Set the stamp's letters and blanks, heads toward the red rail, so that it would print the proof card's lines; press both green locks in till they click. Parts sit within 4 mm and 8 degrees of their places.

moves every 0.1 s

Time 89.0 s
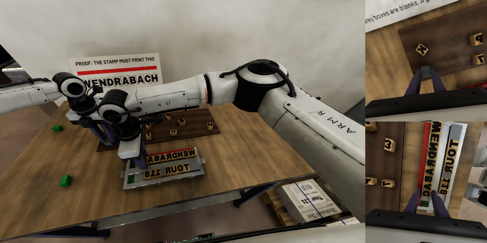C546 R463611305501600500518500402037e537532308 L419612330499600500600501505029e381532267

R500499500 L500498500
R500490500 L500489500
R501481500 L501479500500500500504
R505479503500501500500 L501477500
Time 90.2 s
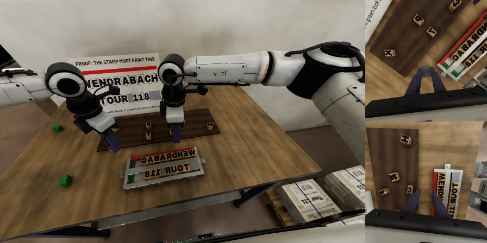C546 R496599328500600500506500400037e569526311 L438600312499600501582501442029e380526265

R550501534500505500500 L545503458499540500500e512498514
R551503534500505500500 L544507460499539500500e515500518
R550506534500504499500 L539510464499537499500e516503518
R547510532501504499500 L527509475499528499500
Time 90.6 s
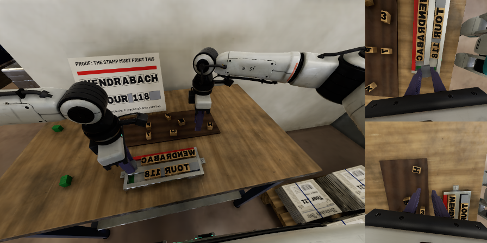C546 R518600343500600500499500400037e584528307 L457602295499600501535501406029e386526273

R542513528501505500500 L516506486499518499500
R530512520500504500500 L508503494499508499500
R517508512 L502501498
R507504505501501499500 L499500499500500500500
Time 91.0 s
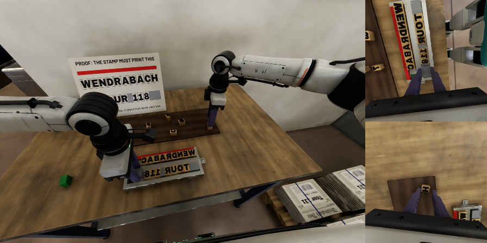C546 R532605352500600499494499400037e591531305 L462604291500600500519500402029e389527275

hold
hold
L500500501
L500501501
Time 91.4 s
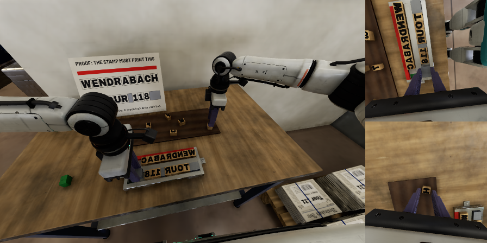C546 R533605352500600500493500400037e591531305 L462604291500600500519500402029e389527275

R499502500 L500506500501500501500
R499505500 L501511500
R500507500499499500500 L501513500501500501500
R500507500 L500511500
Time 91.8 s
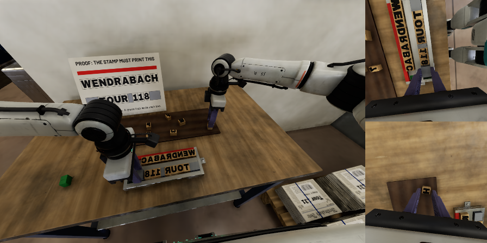C546 R533607352500600500494500400037e591532306 L462608291499600501519501402029e390529276

R500508500 L500509500
R500510500 L501506501
R500509500 L503503501
R500506500500500500485 L503501500500500500515
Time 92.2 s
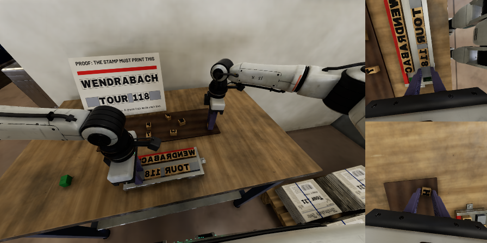C546 R533611352500600500494500400037e590534306 L462611291498600501519501402029e391531277

L502501500500500500508
hold
R500500500
L500500500
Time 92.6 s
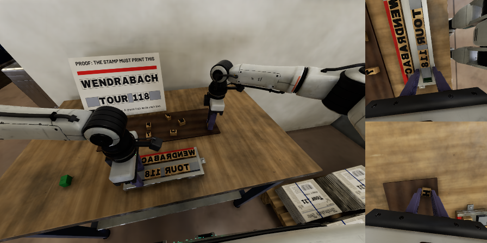C546 R533612352500600500494500400029e590534306 L463611291498600501519501402044e391531278

hold
R500498500 L500498500
R500489500 L500490500
R499479499500500501504 L499481501
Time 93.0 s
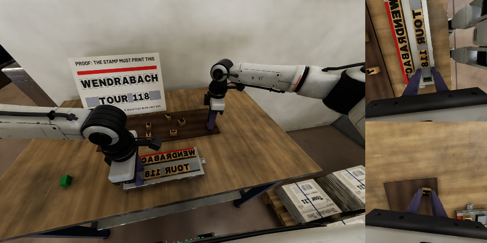C546 R533610352500600500494500400029e590533306 L463609291498600501519501402037e391530277

R496477497 L493479503501497500500
R490481493500499500500 L486483506501493500500
R478487487500497499500 L472489514501488500500e481493480
R468493480500496499500e484491505 L457494521501483501500e473497472
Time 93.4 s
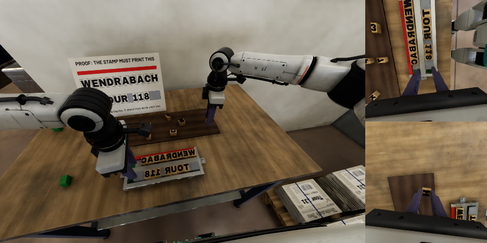C546 R527601349500600500496500400029e589530306 L456602295498600503529503404037e385526272

R462495476500497500500 L448495525502481501500e473501468
R459495474500497500500 L445495527502481501500e475503468
R458496474499496500500 L444496528502481501500e480503471
R458497474499496501500 L443497528503481501500e484503474
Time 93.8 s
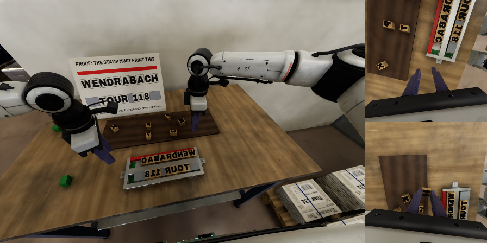C546 R510600338501600500501500400029e579527309 L432600306497600504556505417037e375527258

R459498473500496501500 L443497528503481501500e488505479
R459498473500496500500 L444498527503481501500e491503483
R458500474500496500500 L444499527503481501500
R458501474500496501500 L444500529504481501500
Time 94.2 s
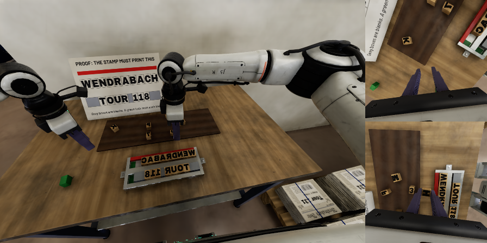C546 R491599326501600500507500400029e564526311 L407599318495600507577508437037e370529250

R459502474500497501500 L444501528504481500500
R459503474500497501500 L444501528504481500500
R458504474500496500500 L444502528504481500500
R458506475500496500500 L444503529504481500500e505500511
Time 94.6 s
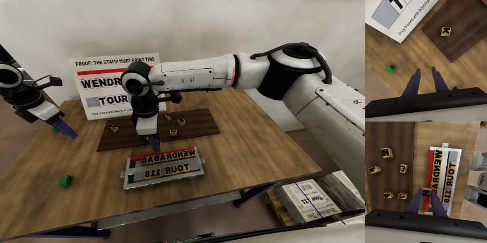C546 R473600314501600500513500401029e547527310 L381600330494599510592510463037e370531250

R461508475500496501500 L444504529504481500500e508500517
R466509478500497501500 L446505529504482501500e511503521
R476507485500498501500 L451507526504482501500e513506525
R486504492500498501500 L456509524504483500500e517506528
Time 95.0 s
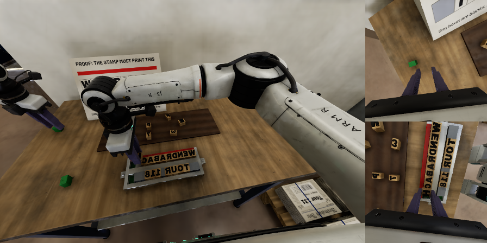C546 R458604305500600500517500402029e533529306 L357602342491599512599510491037e375532259

R494502496 L467509518503487500500
L480507512502491501500
L492504507502495501500
hold
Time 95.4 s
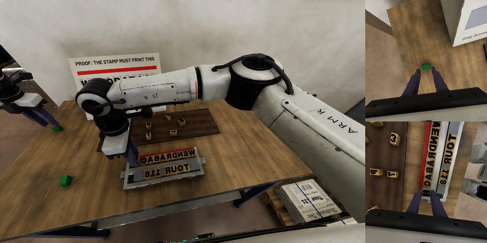C546 R457604304500600500518500402029e532529306 L347605347490599514599509507037e381534267

L500500502
hold
hold
hold
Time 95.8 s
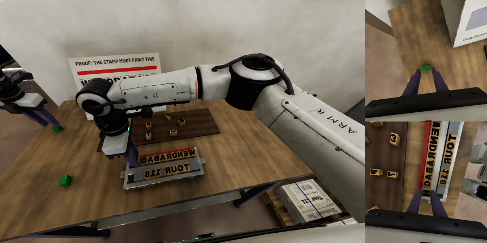C546 R457604304500600500518500402029e532529306 L347605347489598514599510507037e381534267

hold
R500506500501500499500 L499503501500499500500
R500512500501500498500 L499506502500498499500
R500513500 L500507502500498499500
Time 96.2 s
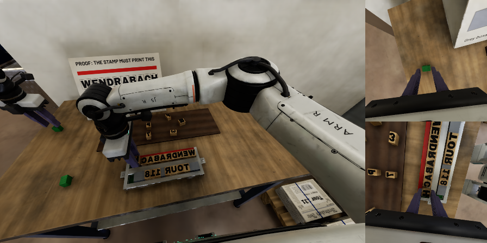C546 R457607303502600500519500402029e531530305 L347607348490598514599509508037e382535268

R500511500 L500507501500498500500
R501509500 L499510500
R501507500 L499512501
R502504501 L499510502
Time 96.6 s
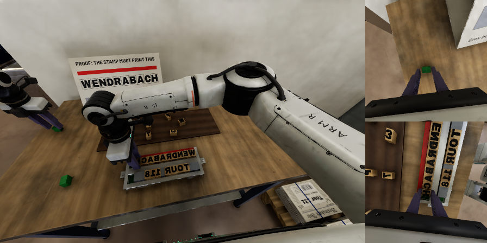C546 R457611304501600501518500402029e531533306 L346611348490598514599509510037e382537269

R503501501499500500515 L500506501500500500485
R502501501500500500508 L500503501
hold
hold
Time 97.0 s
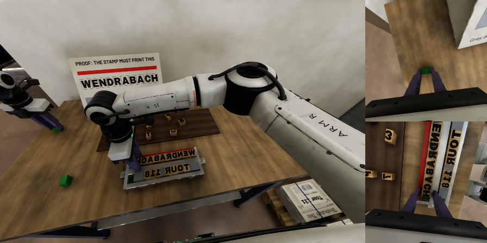C546 R458611304501600500518500402041e531533306 L346612348490598514599509510030e383538270

R500500499
hold
R500498500 L500498500
R500489500 L500488500
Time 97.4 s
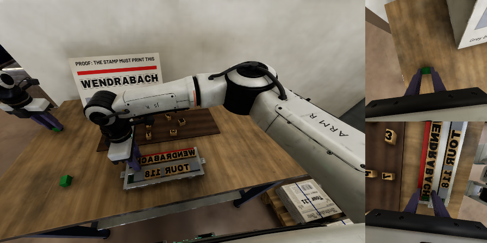C546 R458610304501600501518500402037e531533306 L346611348490598514599509510030e383538270

R501481500 L501478499
R507479501 L506476497500503500500
R515480502 L513480494499508500500
R530483504 L528487488498514500500
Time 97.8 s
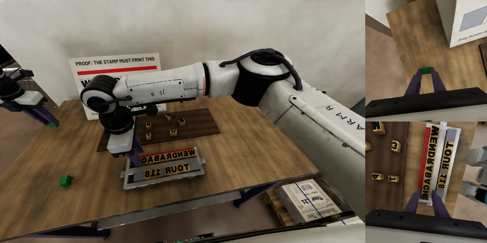C546 R463601304501600501519501402037e535528307 L351602347490599514600510501030e380534266

R544486506 L542492481498518499500e480489471
R554486508 L551494477498520499500e482491471
R559485508 L556495475498522498500
R561486508 L558495475498522498500
